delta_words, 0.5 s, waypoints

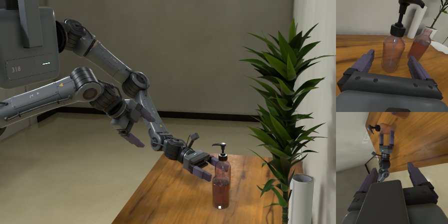R -88 423 1256, 56 70 44, -38 69 -62, 85. L 159 617 1350, 72 18 -67, -68 0 -73, 94. Base. Camera 676, -1 28 96, 100 3 0

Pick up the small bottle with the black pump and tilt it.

R right 0 L right 26 down 6 near 24 tipaway 0 close 43 B500500500
